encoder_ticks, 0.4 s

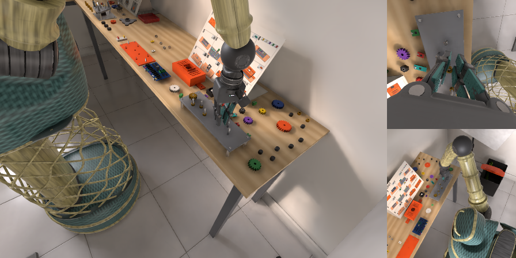R joints 154 16 -27 128 -4 -22 85, 503 -484 101, 0 0 -100, -92 38 0, 14. Torso joints 563. Base. Camera 128 -789 568, 42 50 -75, 81 -58 7
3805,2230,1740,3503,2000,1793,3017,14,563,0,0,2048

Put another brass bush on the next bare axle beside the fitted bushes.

3792,2235,1742,3504,2001,1807,3016,0,562,0,0,2048
